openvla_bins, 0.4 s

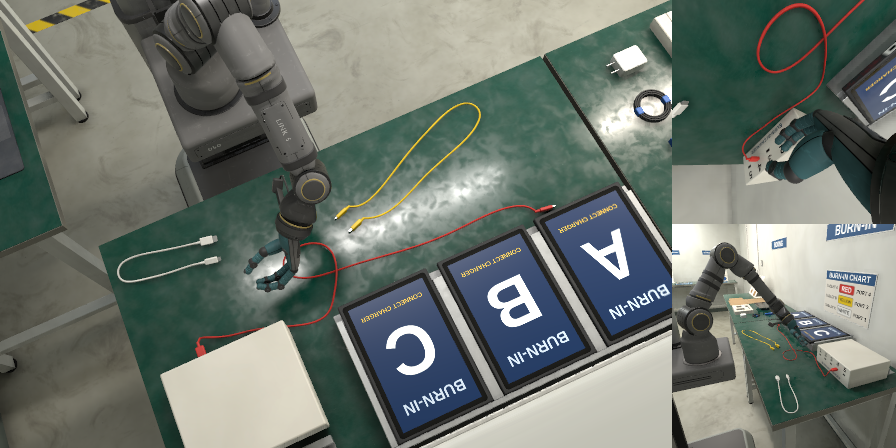R -144 94 1234, -83 54 15, 53 67 52, 24, tips 13 21 104, 20 58 105, 5 58 105. Base. Camera 2081, -7 -33 -94

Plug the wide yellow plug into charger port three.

159 104 140 111 186 119 76 128 128 128 128 128 128 128 128 128 128 128 128
